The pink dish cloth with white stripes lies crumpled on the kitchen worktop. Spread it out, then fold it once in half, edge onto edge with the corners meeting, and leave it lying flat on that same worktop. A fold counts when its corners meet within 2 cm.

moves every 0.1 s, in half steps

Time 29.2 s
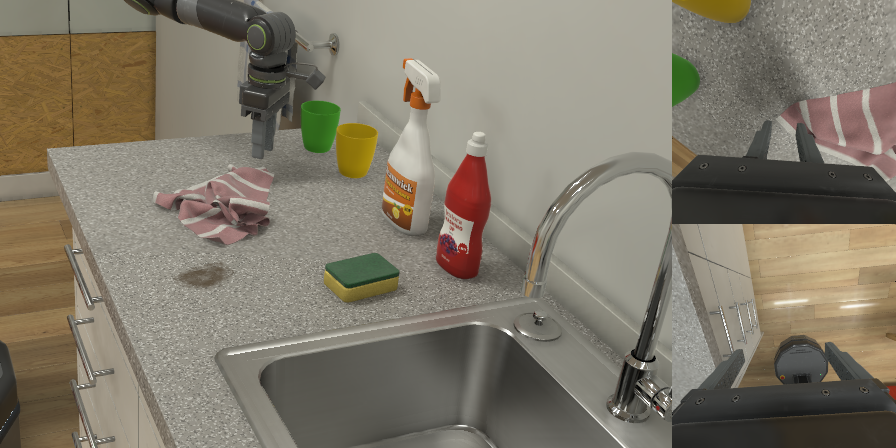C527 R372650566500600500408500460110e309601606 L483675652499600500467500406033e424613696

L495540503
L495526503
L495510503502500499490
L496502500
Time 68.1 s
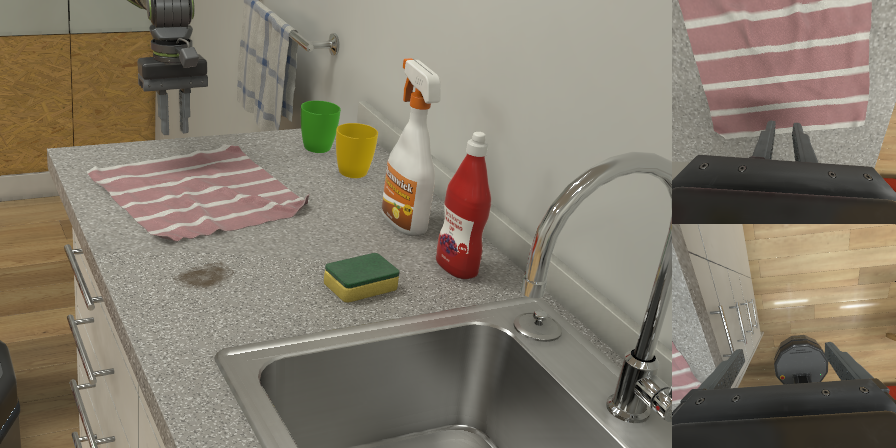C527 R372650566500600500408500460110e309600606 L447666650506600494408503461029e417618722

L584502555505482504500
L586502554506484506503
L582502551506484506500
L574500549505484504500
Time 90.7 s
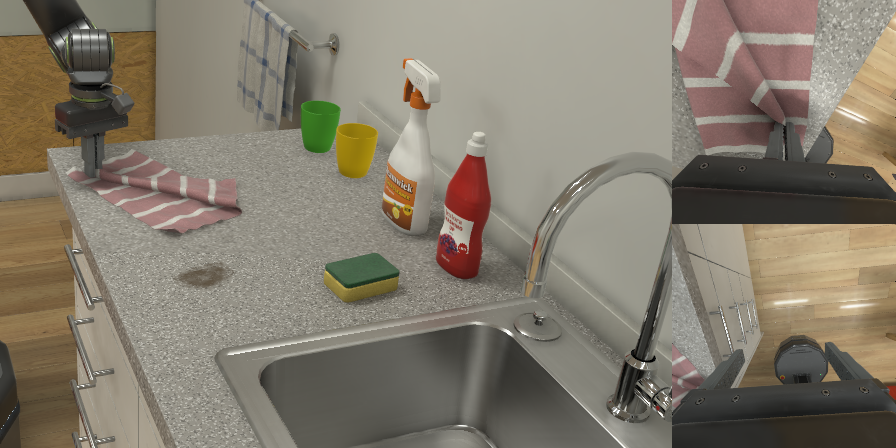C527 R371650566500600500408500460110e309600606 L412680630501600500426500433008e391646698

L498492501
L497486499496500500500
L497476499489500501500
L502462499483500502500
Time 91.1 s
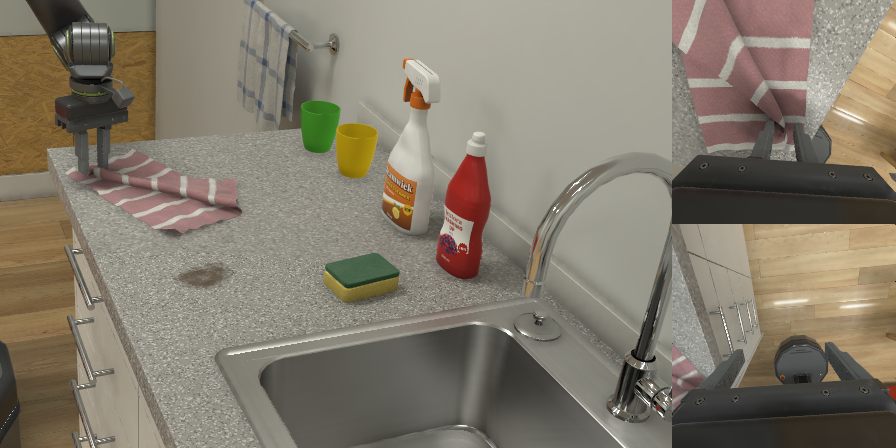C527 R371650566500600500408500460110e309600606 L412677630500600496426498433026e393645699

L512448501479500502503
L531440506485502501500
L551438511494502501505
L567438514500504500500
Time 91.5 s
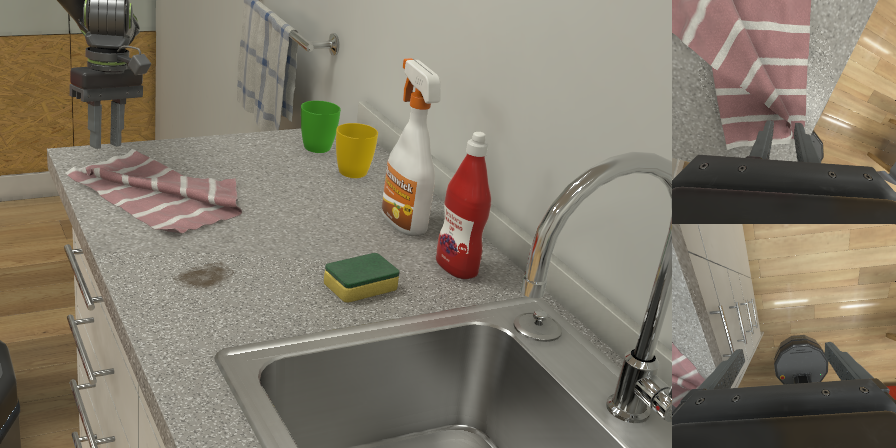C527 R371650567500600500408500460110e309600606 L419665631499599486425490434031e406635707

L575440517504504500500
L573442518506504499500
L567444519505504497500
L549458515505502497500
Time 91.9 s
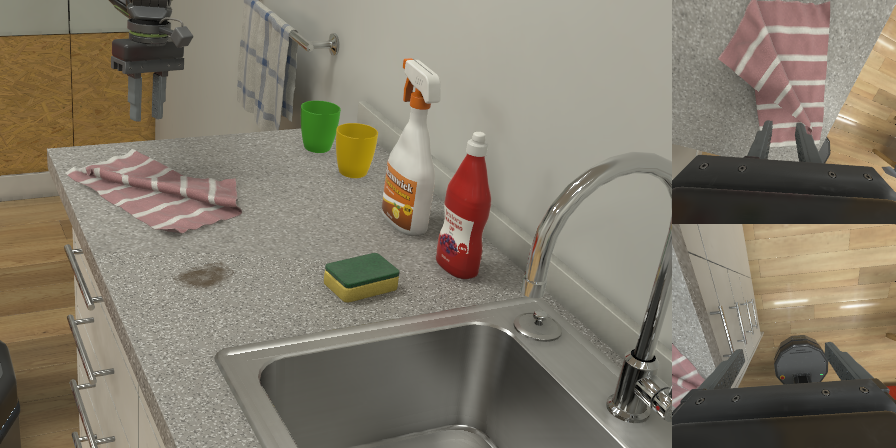C527 R372650566500600500408500460110e309600606 L436653634499599489423493436031e419619708

L532472510504502498500
L514486504
hold
L496498502
hold
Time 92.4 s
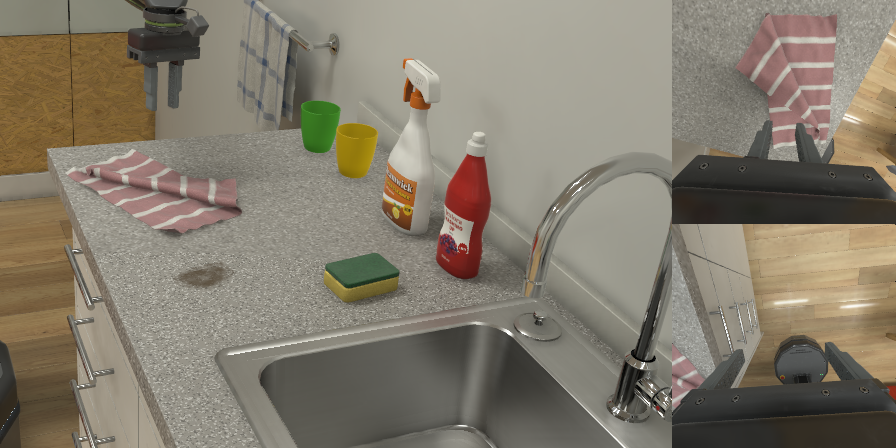C527 R371650566500600500408500460110e309601606 L440649635500600491423494437031e422615708

L499498503500498500500
L503500501500494500500
L507504501502490499500
L516510500503480501500
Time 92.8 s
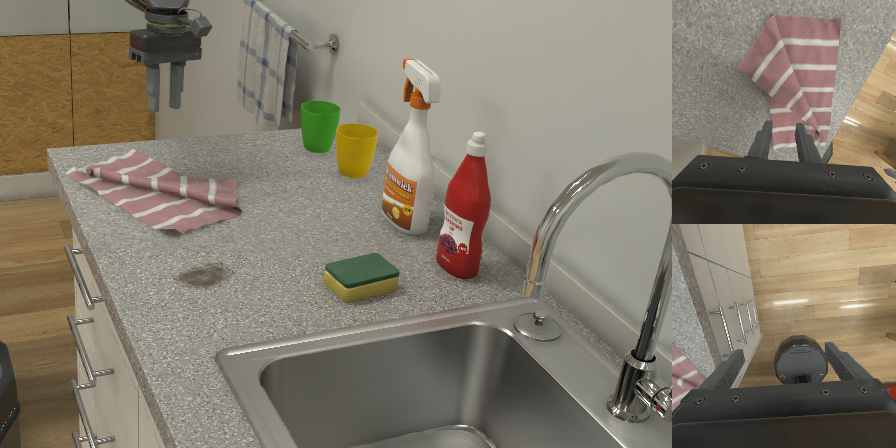C527 R371650566500600500408500460110e309601606 L442650635500600492425495434031e421616708

L522516499503472501500
L527518499503468501500
L530518500503466501500
L530518502503466501500
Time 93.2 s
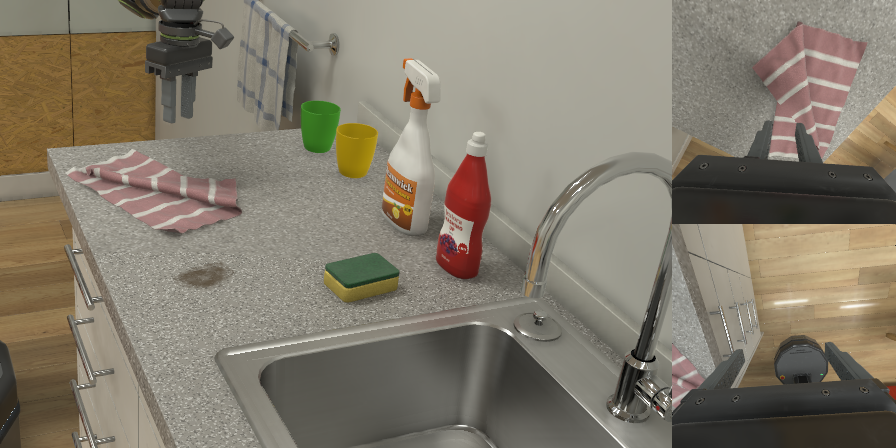C527 R372650566500600500408500460110e309601606 L448654635500600494443495418031e421617704

L528520501503466501500
L530520500503464501500
L530518500502464499500
L530518500502466499500
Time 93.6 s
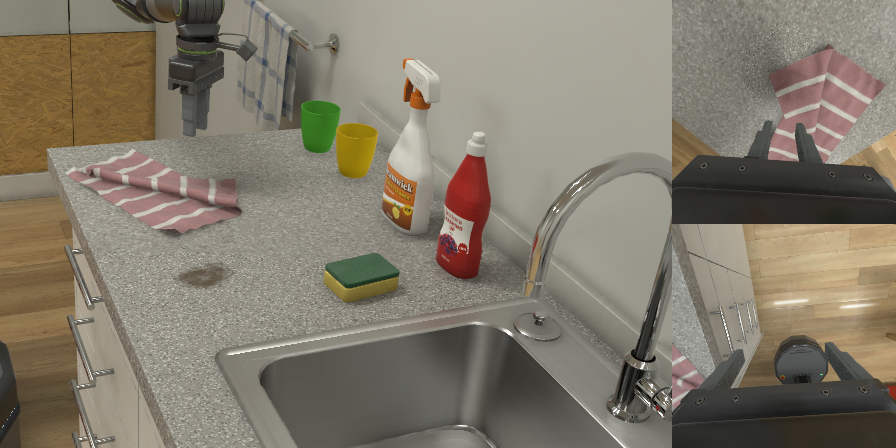C527 R372650566500600500408500460110e309601606 L455659635501600496467497406031e420618701

L530518500503466501500
L528518501503466501500
L528518501503466501500
L528518501503468501500
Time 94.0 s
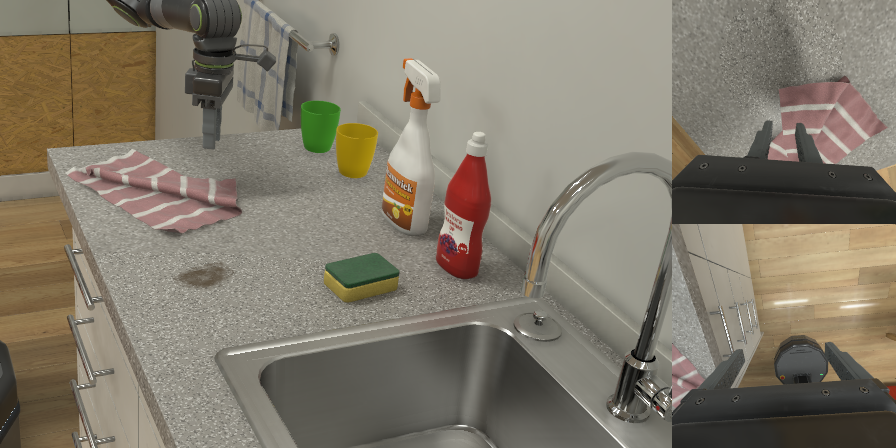C527 R372650566500600500408500460110e309601606 L462664635500600499493499400031e420618695

L525516500502470499500
L518510499502476499500
L510504502502486499500
L504500503500494500500
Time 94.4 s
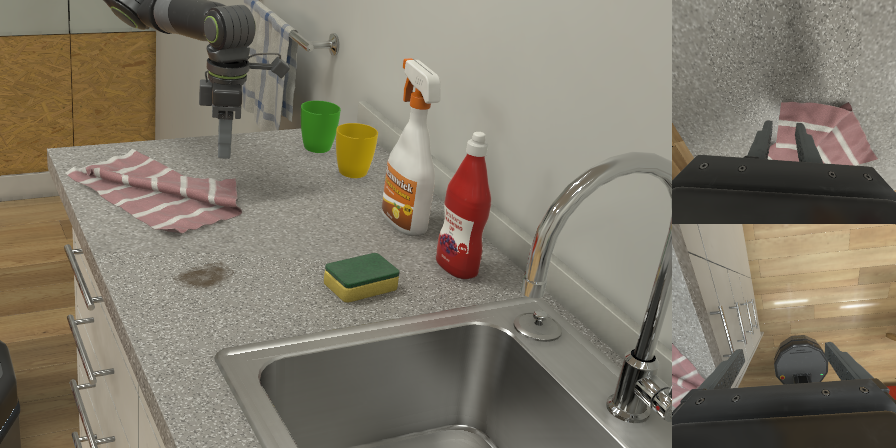C527 R372650566500600500408500460110e309601606 L467667634500600500510501401031e420618691

hold
hold
hold
L496510502
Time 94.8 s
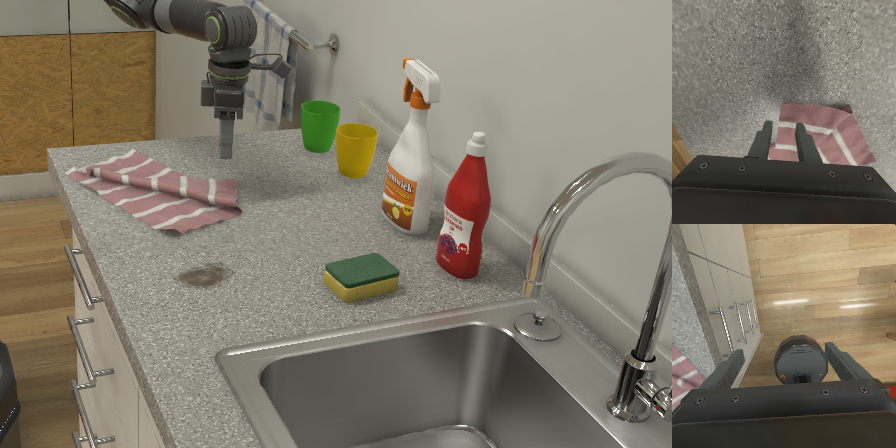C527 R372650566500600500408500460110e309601606 L468667634500600500511500401031e420618691

L496526500501502497500
L494542501
L494548501499504498500
L495546503
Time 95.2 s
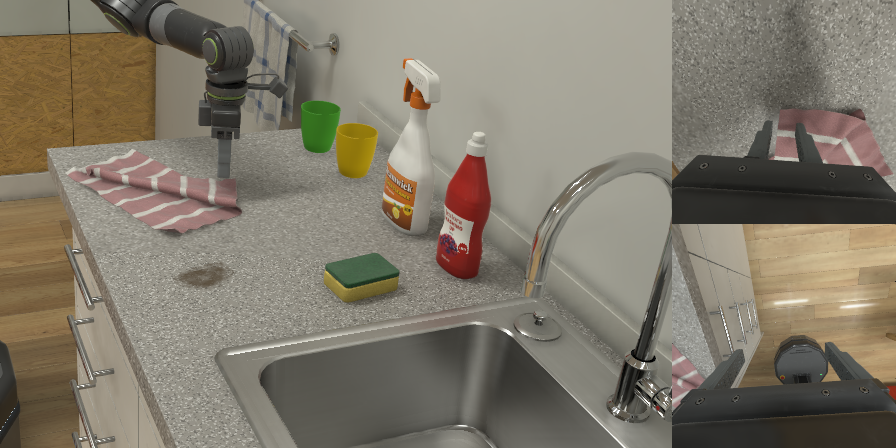C527 R372650566500600500408500460110e309601606 L467677634501600500509500400031e418621690

L496536502
L496522502
L496510502500500500491
L496504500
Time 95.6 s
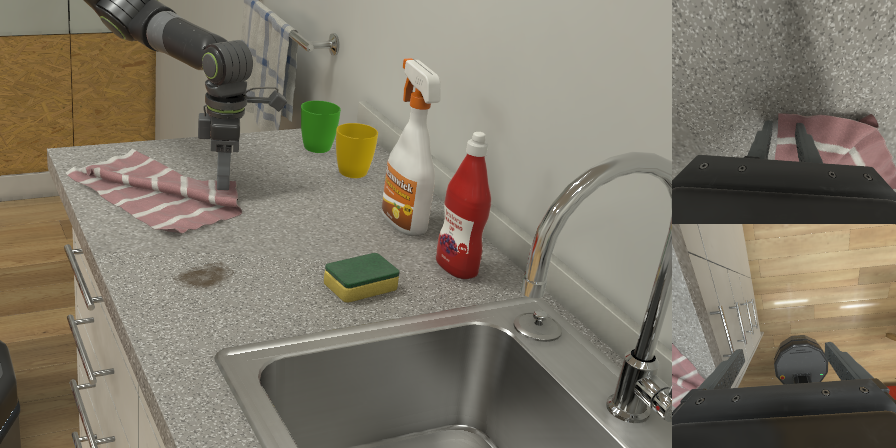C527 R371650566500600500408500460110e309601606 L467682634500600500509500400031e417623688

L496500497500500500481
L498500496
L498500496500500500474
L496500497
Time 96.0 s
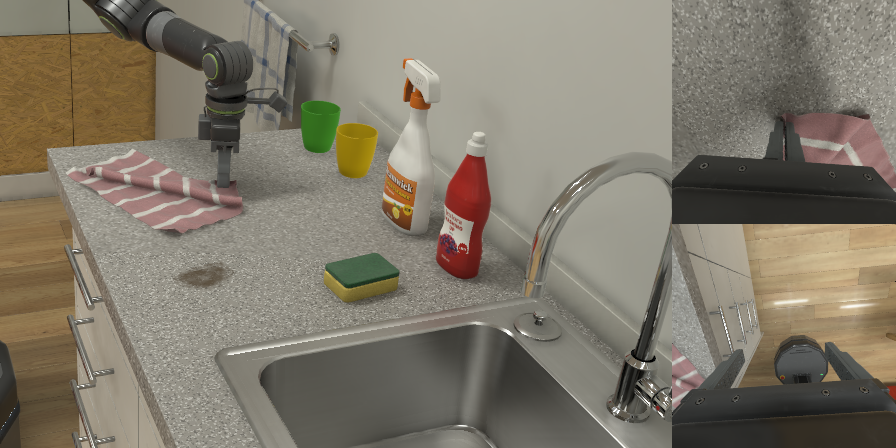C527 R371650566500600500408500460110e309600606 L467682633500600500509500400002e417623687

L496500497
L496500497
L496500497
L495500496
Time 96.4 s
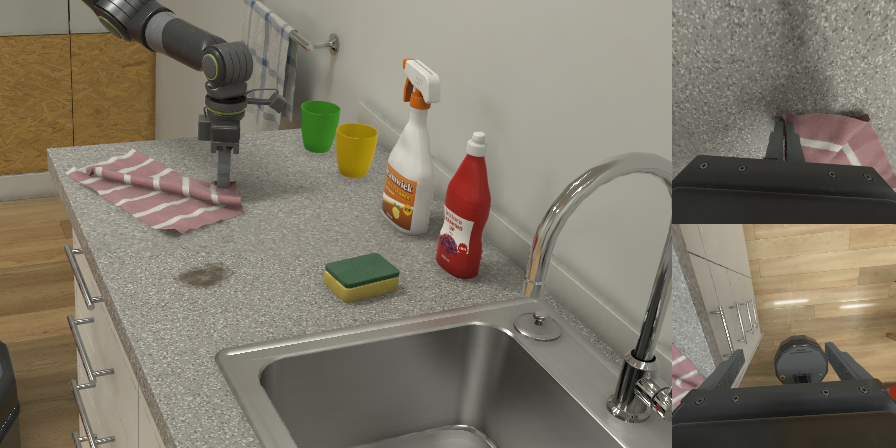C527 R371650566500600500408500460110e309600606 L467682632500600500509500400002e416622686

L495498496
L494490494500504500500
L493476495499510498500
L488456495500518496500
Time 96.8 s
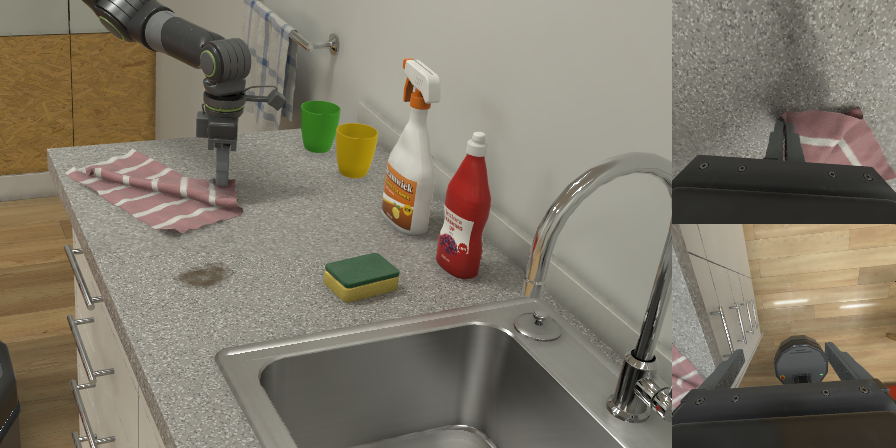C527 R372650566500600500408500460110e309601606 L467679631501600500503500400002e416622686

L482444496501526497500
L480444497499532498500
L482448496499534498500
L481456481501532497500
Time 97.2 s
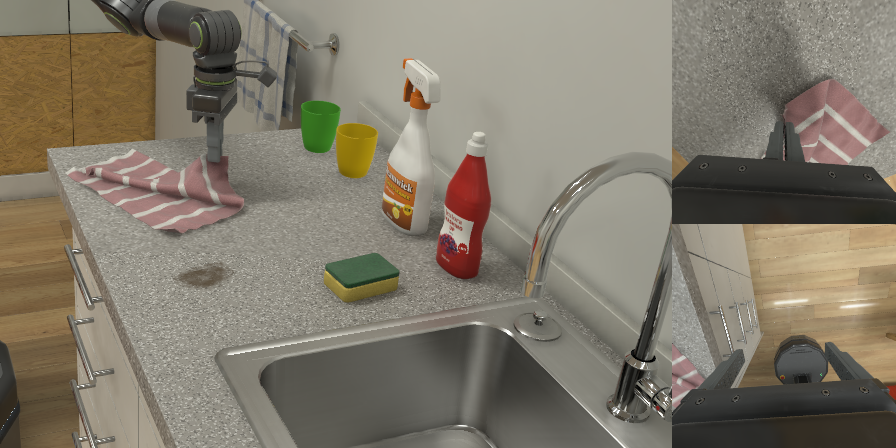C527 R371650566500600500408500460110e309601606 L463667629504600499479500402002e418621689

L476462463500530496500
L472470444498528496500
L472476435499528498500
L470488432501530497500
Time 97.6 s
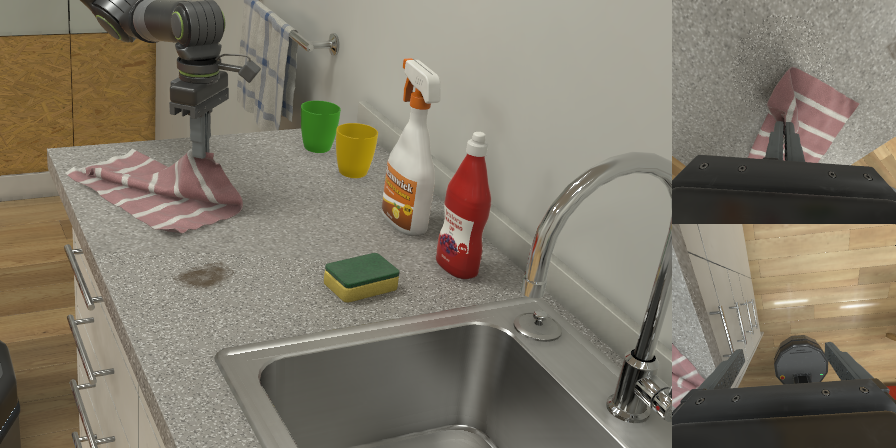C527 R371650566500600500408500460110e309601606 L458662616505600497458500409002e416621681

L471498434500532496500
L476514434498530496500
L478526434498528496500
L482540437500524496500
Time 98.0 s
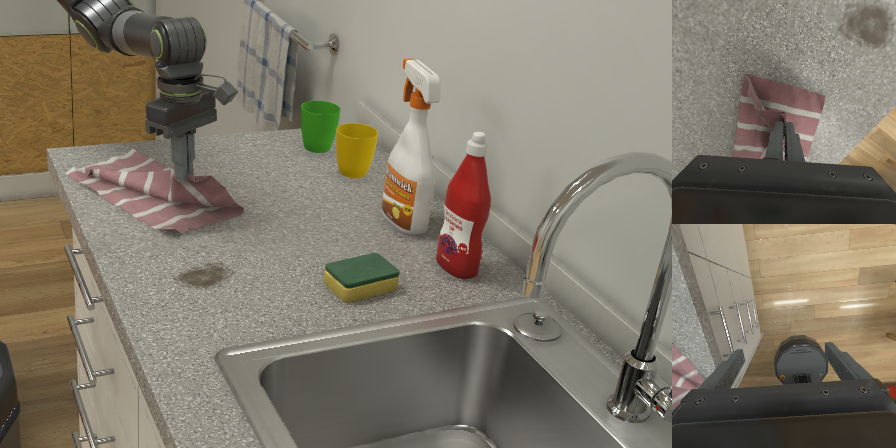C527 R372650566500600500408500460110e309601606 L454667602507600496439501421002e411622667

L484550441500520496500
L487552450499514498500
L491546462499508498500
L495534478
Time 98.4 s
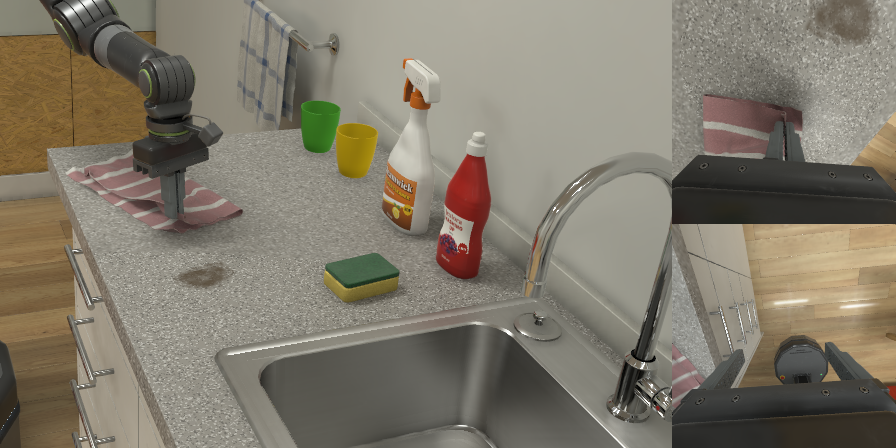C527 R372650566500600500408500460110e309601606 L452678591507600496432502427002e405620655

L496520493499500498516
L497504499
L496494502497500499524
L496492502
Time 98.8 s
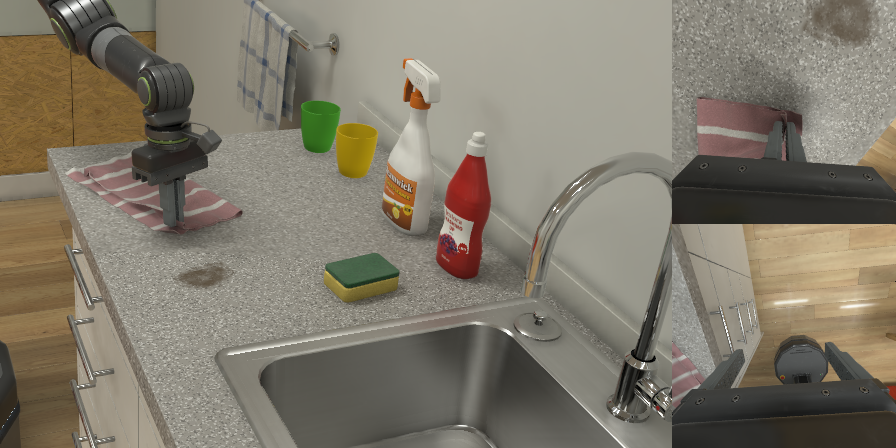C527 R372650566500600500408500460110e309601606 L452679590508600495432501427012e404619653

L496492505500500500500
L495480503
L494468506500500500493
L484454517498500501500
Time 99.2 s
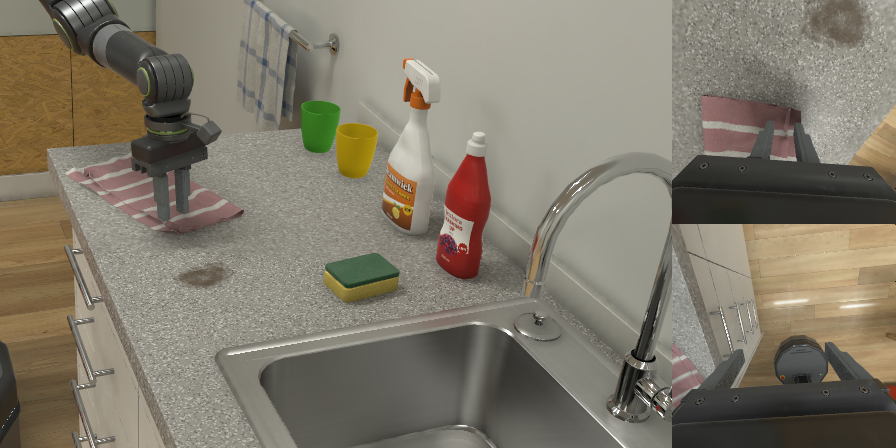C527 R372650566500600500408500460110e309601606 L451675591508600495432501427026e405620654

L471444531496500502488
L455446551496500502500
L440452566496502505486
L431460575494502506500
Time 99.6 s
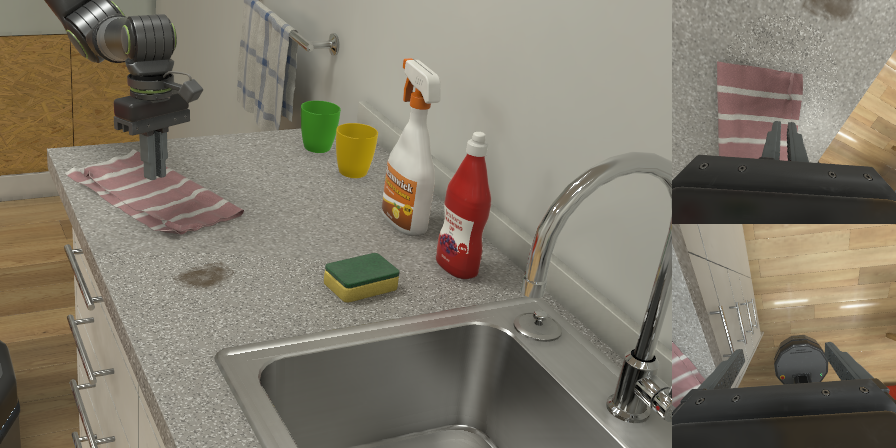C527 R372650566500600500408500460110e309601606 L441664602506599491431497427008e407627669

L431462578494502506500
L431462578495502507500
L430462576495502507492
L431462575495502507500
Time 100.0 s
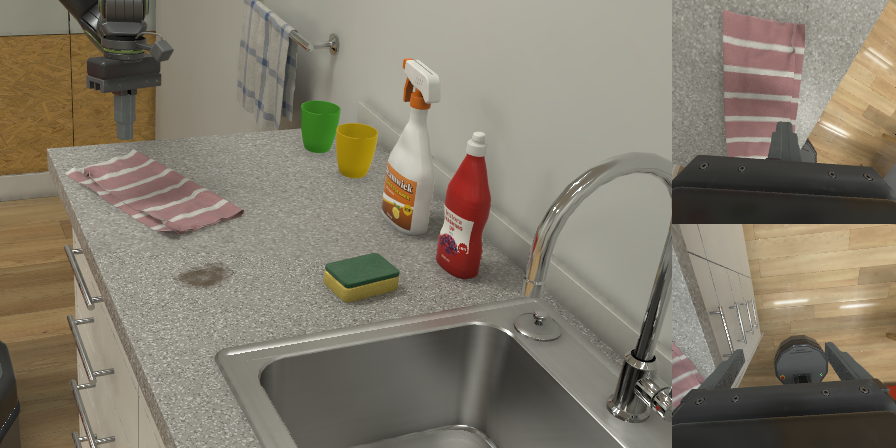C527 R371650566500600500408500460110e309601606 L426656619502599486430491429000e409631689

L438466570495502507500
L453474552496502505500
L469482535497500504500
L482492517
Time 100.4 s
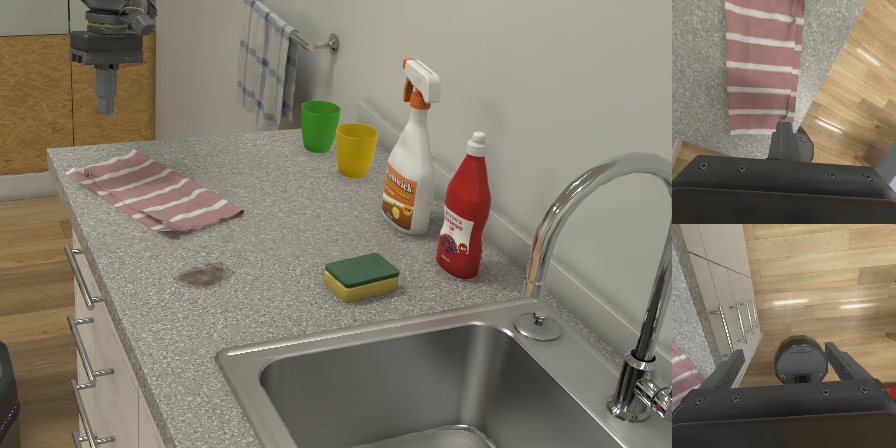C527 R371650566500600500408500460110e309600606 L418651629499599483430487430000e413628703

hold
hold
hold
L497496504
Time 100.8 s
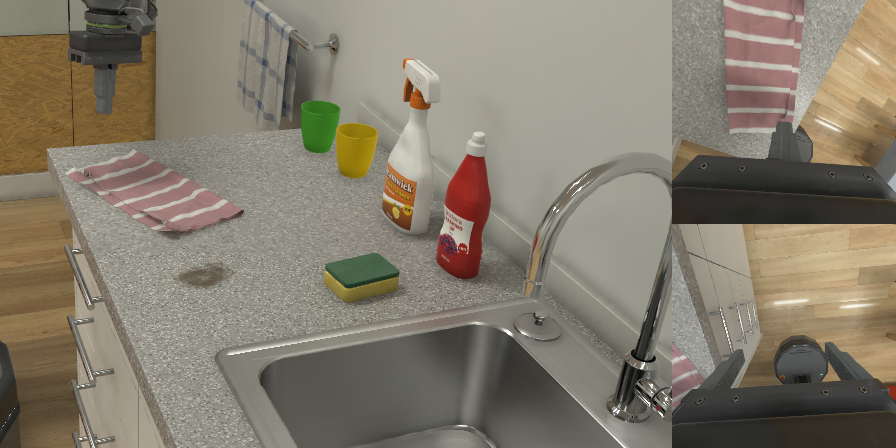C527 R371650566500600500408500460110e309600606 L418651629499599483430487430000e413628704

hold
L497504504499504498500
L496516505501512497500
L491530509502520495500
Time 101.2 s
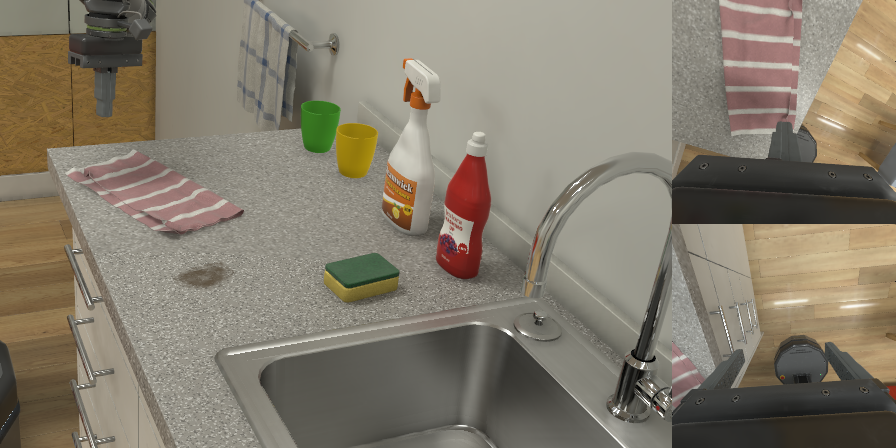C527 R372650566500600500408500460110e309600606 L417654630499599484426488434000e412629705

L489544513501528493500
L488552516501534493500
L489554517502536492500
L490556515502532492500
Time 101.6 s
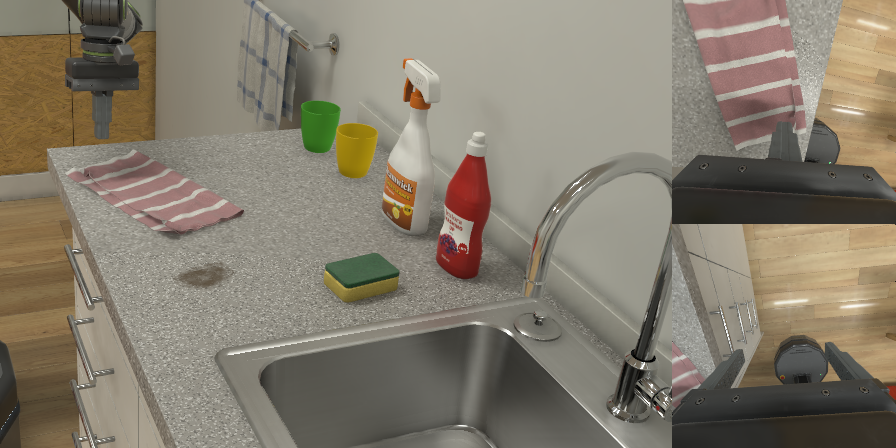C527 R371650566500600500408500460110e309600606 L415665633501599485411494455000e405636708

L491556512503526494500
L493556508502518495500
L494554506501510497500
L496544502
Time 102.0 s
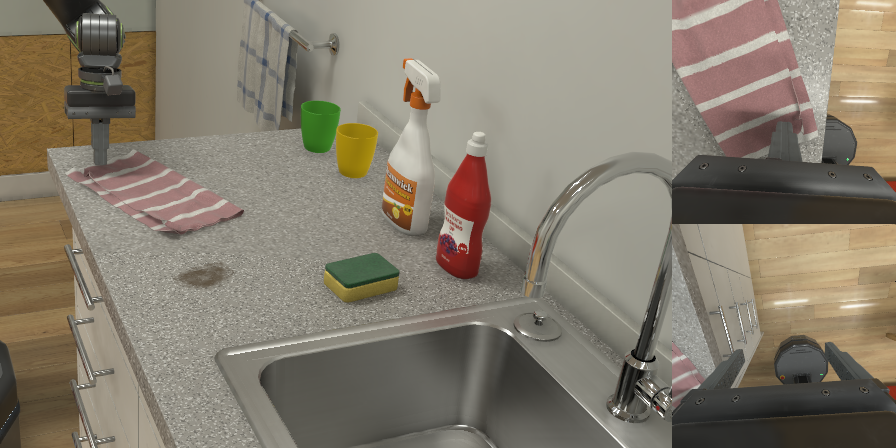C527 R371650566500600500408500460110e309600606 L414678634501599486406496466000e397642710

L496528502
L496512500499498498512
L489502497
L485498497500500500525
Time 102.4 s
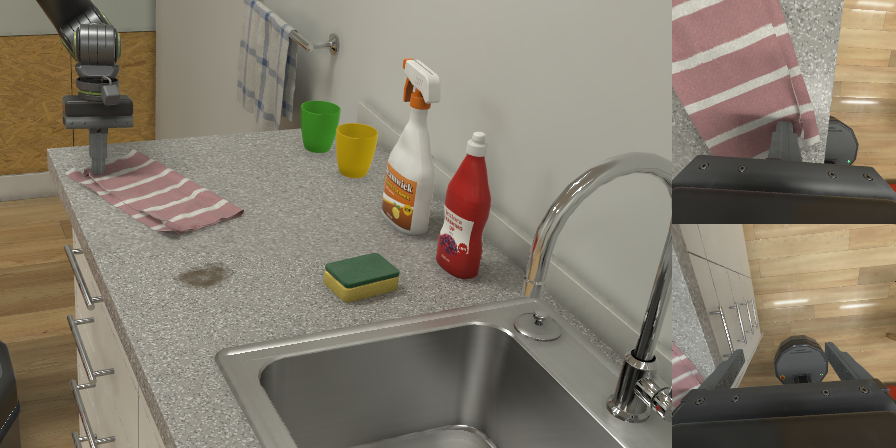C527 R371650566500600500408500460110e309600606 L413681633502599486406497465000e393644710

L484496495
L484496495500500500537
L485496497499500498500
L489498497501500497500
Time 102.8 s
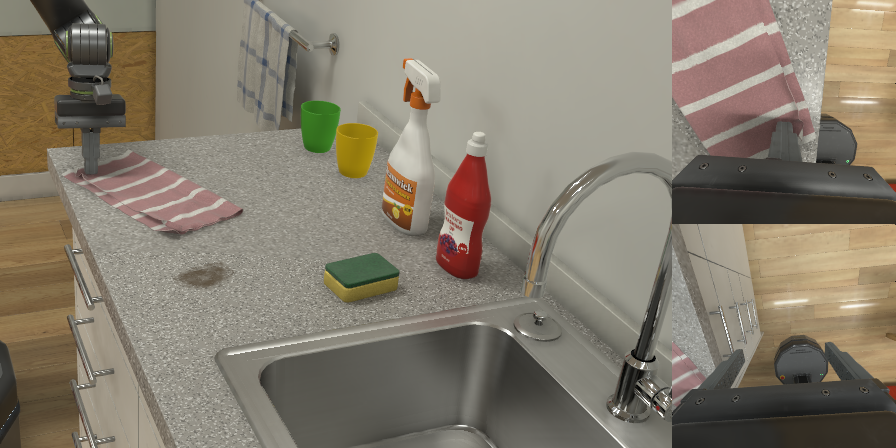C527 R371650566500600500408500460110e309600606 L411681632502599486406497465000e391646709

L493500499502500495500
L496500502502500495500
hold
hold
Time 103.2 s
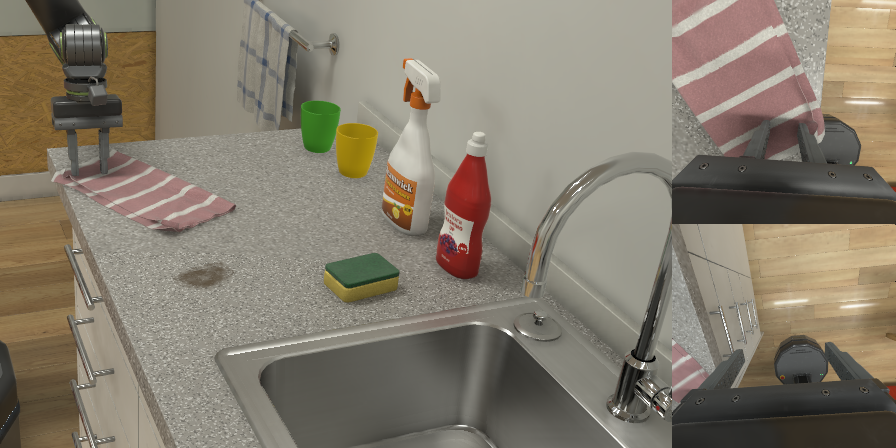C527 R371650566500600500408500460110e309600606 L410681632505599487406500465037e389647708

hold
L498498501
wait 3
L498494501
L498484501
L498470501500500500492
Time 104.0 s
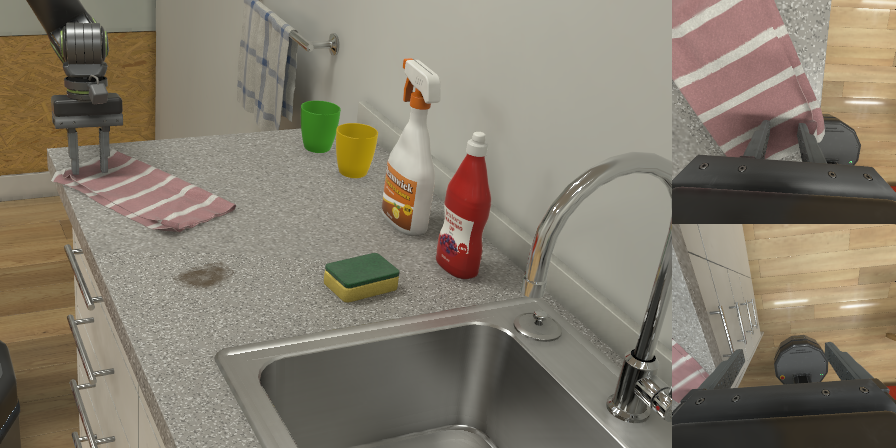C527 R371650566500600500408500460110e309600606 L410680632505599487406500465037e390647708

L499458498500496500500
L503454494498490501480
L508458485496484500500
L514464479494478501471
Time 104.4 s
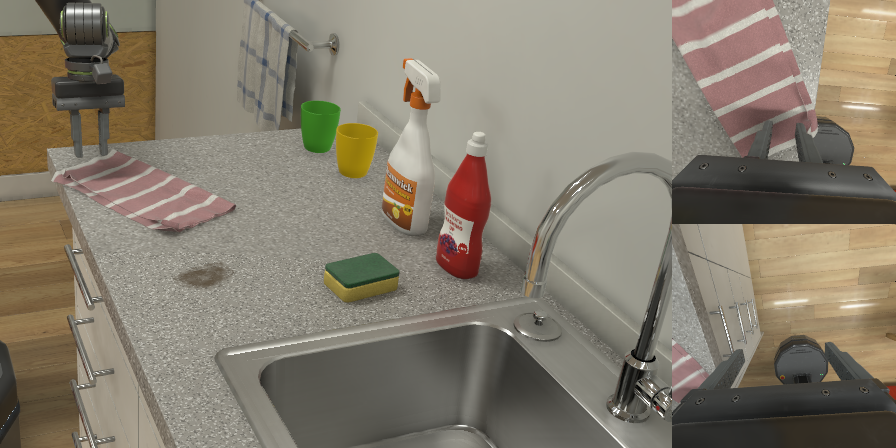C527 R371650566500600500408500460110e309600606 L412671630506599486409499458024e395643705

L516470475494472501500
L518472474494470501491
L516474475494472501500
L512478480496478500500
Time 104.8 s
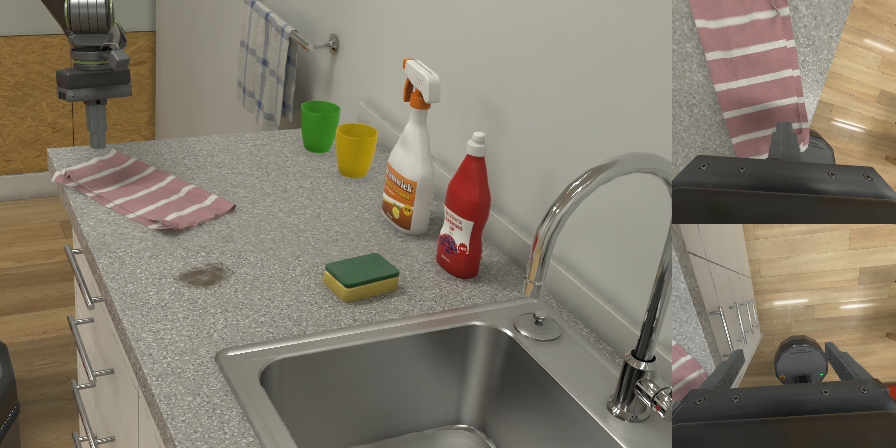C527 R371650566500600500408500460110e309600606 L416665625508598482420496440000e400641700

L507482487496484500500
L503490494498490501500
hold
hold
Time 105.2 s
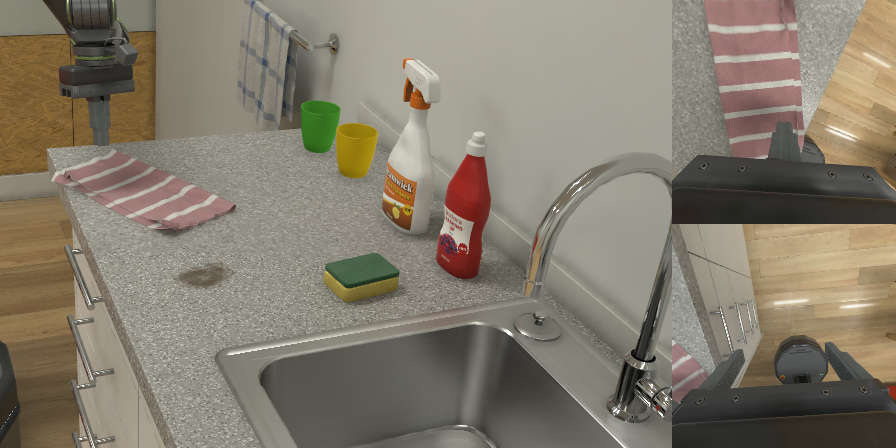C527 R371650566500600500408500460110e309600606 L418663623509598482425494434000e401640698

hold
hold
L491502505500508500500
L482506509501516502500
L475510516502524504500
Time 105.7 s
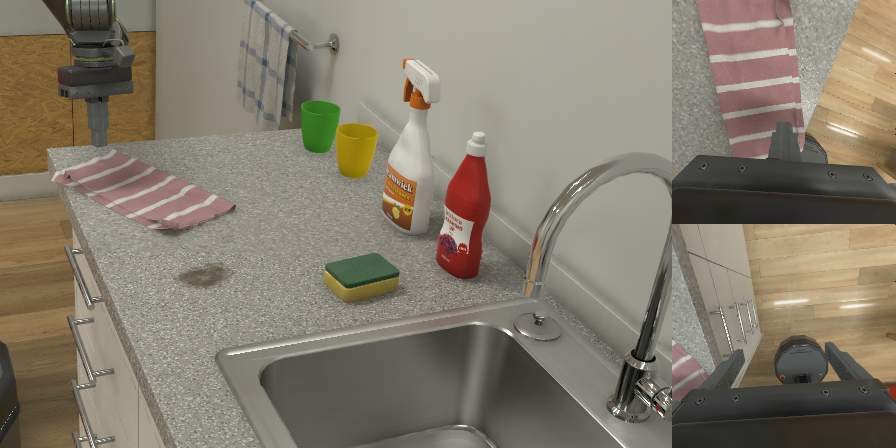C527 R371650566500600500408500460110e309600606 L416664623507598482421494438000e400640699

L470514521500530504500
L468516521500532504500
L470516521502532504500
L470518521502532504500
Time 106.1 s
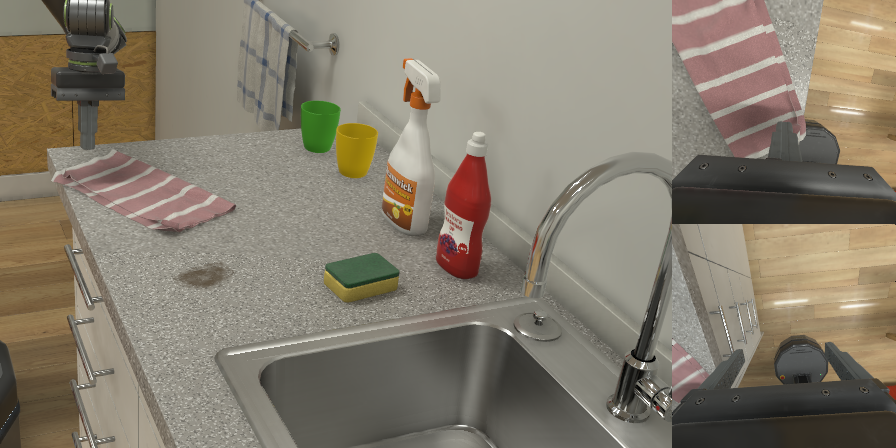C527 R371650566500600500408500460110e309600606 L410667628500598482409492459000e398642704

L469518519503532505500
L475528516502524504500
L483538511501516502500
L490544507
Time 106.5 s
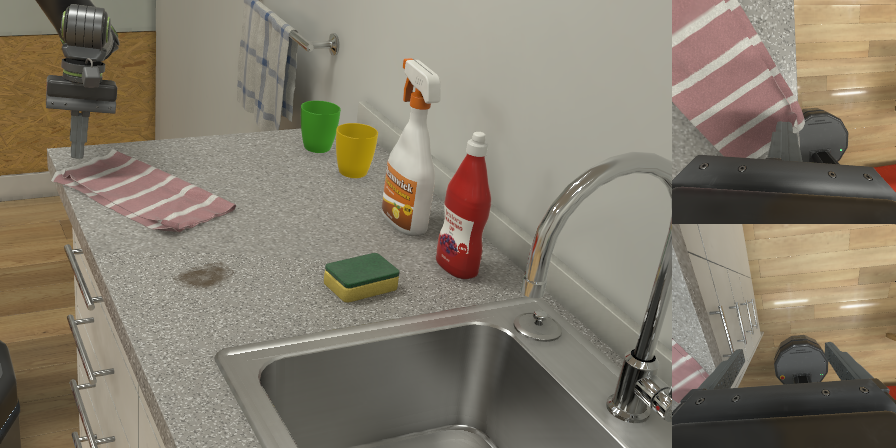C527 R371650566500600500408500460110e309600606 L405674631494598484403490476000e394644708

L496540502500502500500
L498528501
L499516503500500500510
L499506507
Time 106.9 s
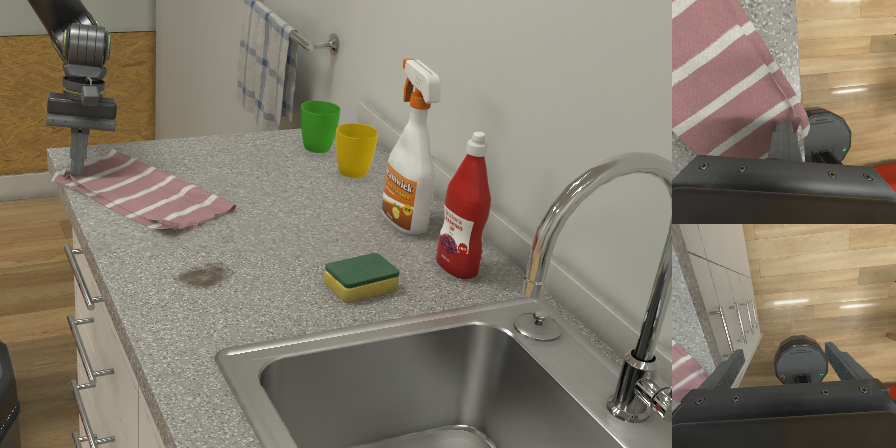C527 R371650566500600500408500460110e309600606 L405681631493598484403490477000e390647708

L500498513500500500519
L500498516
L500498516499500498529
L501500515500500496500
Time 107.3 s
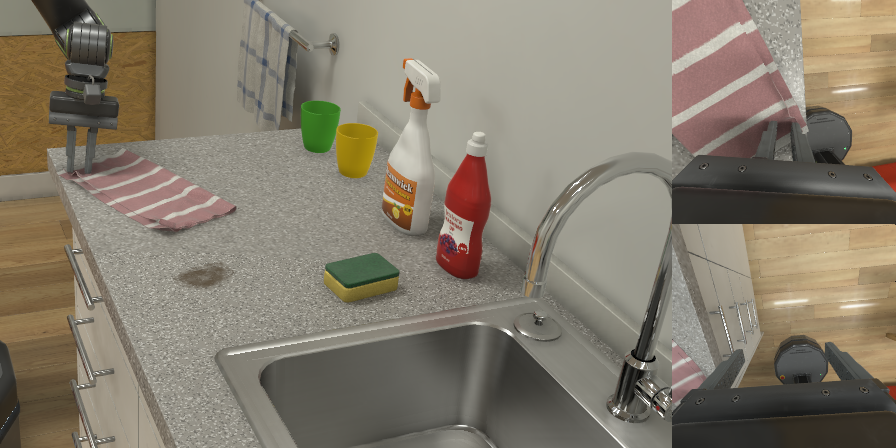C527 R371650566500600500408500460110e309600606 L405681634494598484403490477026e391646712

L503500514502498495500
L501502511502498495500
L501502506502500495500
hold
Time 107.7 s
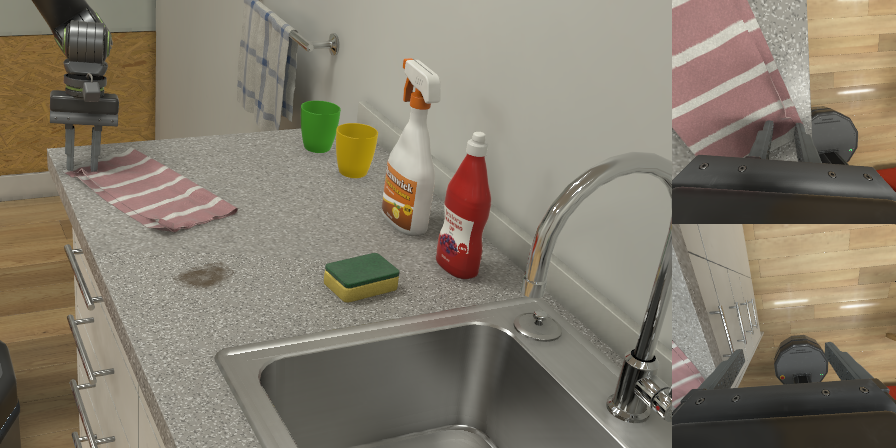C527 R371650566500600500408500460110e310600606 L406681636498599484403494477029e390646713

L496500502501500497500
L498502501502500495500
L501502502503500489500
L503502505
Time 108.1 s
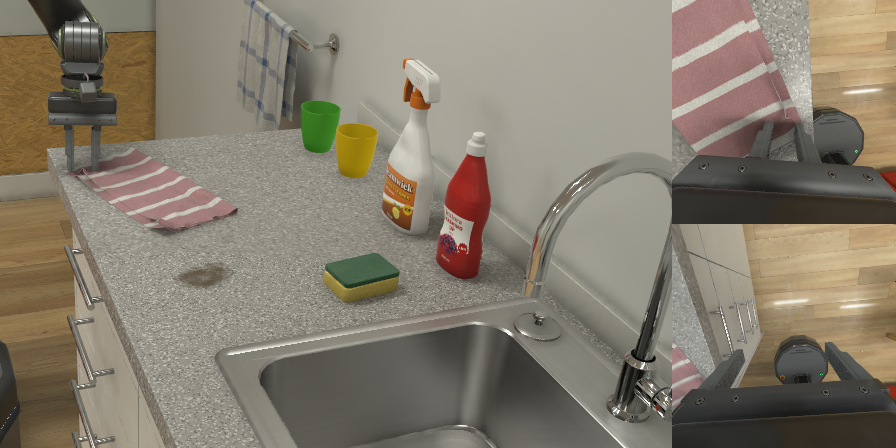C527 R371650566500600500408500460110e310600606 L407681636502599486403499477029e388647712

L505502509
L506502511
L507502512
L507502512
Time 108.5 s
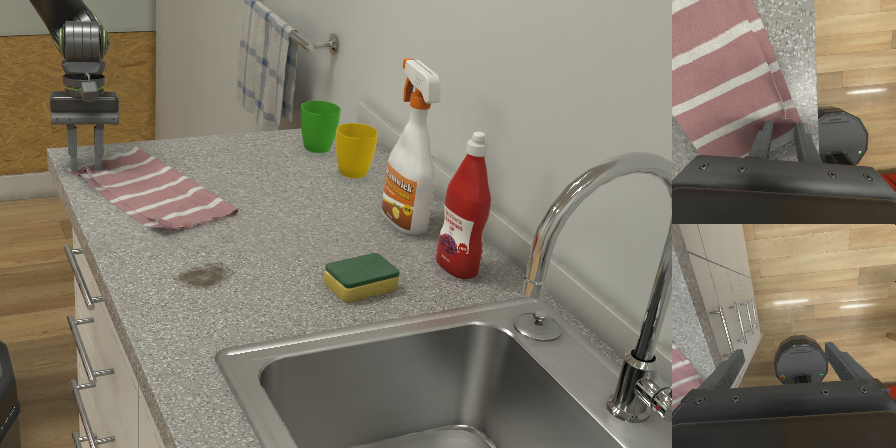C527 R371650566500600500408500460110e310600606 L408681638503599486403500477029e389646714

L506502511
L506502511
L506500511
L502490508
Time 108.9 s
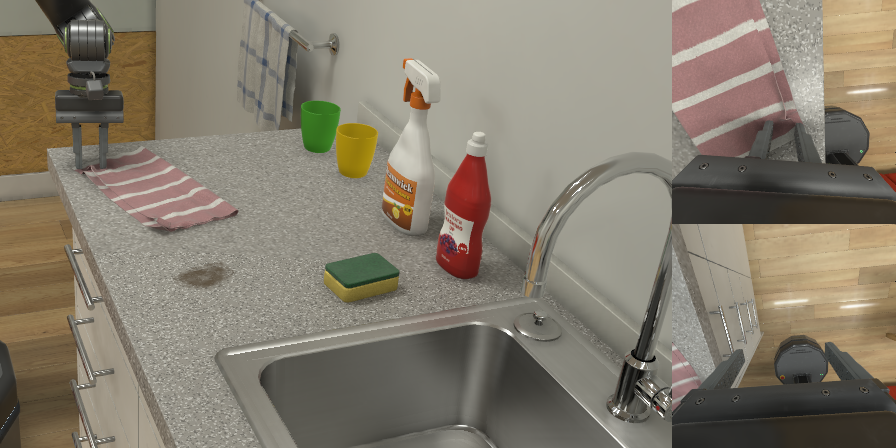C527 R371650566500600500408500460110e310600606 L410681640503599486403500477029e391645716

L499478503500500500490
L501458497499496498500
L503444494499490498479
L509440486498482501500
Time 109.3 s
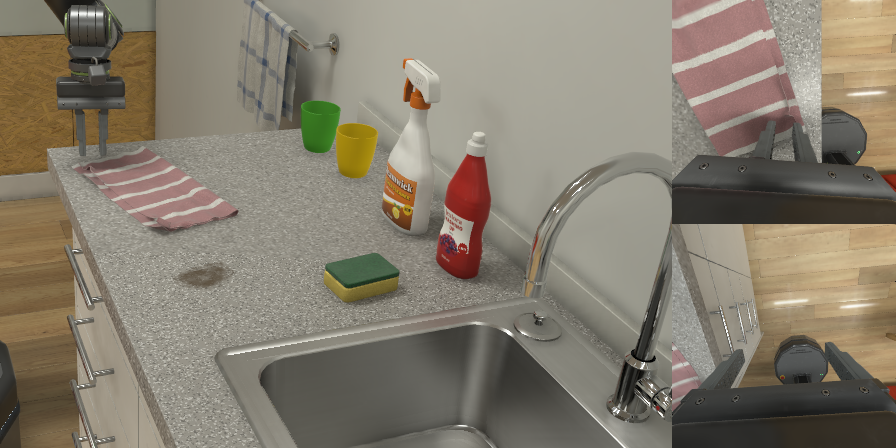C527 R371650566500600500408500460110e309600606 L410673639504599486404500473016e396642716

L516442480496476502485
L521448475496470502500
L521454475496470502500
L515464481496476502500
